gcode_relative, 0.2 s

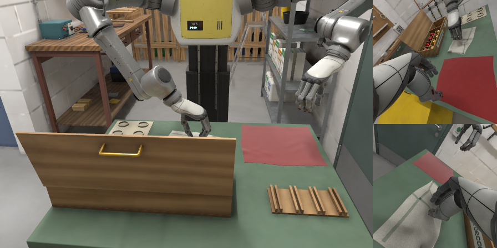R 553 -10 36, -2 3 -100, 6 100 3, 18, tips 16 33 135, 24 68 136, 6 68 136, -11 69 131. L 557 347 163, 0 0 -100, -62 78 0, 50, tips 13 -18 134, 25 -83 135, 6 -84 135, -11 -85 132. Base. Camera 1416 73 539, -88 -12 -47, -11 99 -3

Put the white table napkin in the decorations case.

T1 G91 G1 X-1.0 Y1.7 Z0.2 A-0.1 B0.1 C-1.2 S23.0
T1 M100 (thumb) -0.2 -1.4 0.0
T1 M100 (index) 0.0 0.6 -0.1
T1 M100 (middle) 0.0 1.5 -0.1
T1 M100 (ring) 0.0 0.9 0.0
T2 G91 G1 X0.0 Y0.0 Z0.0 A0.0 B0.0 C0.0 S50.3
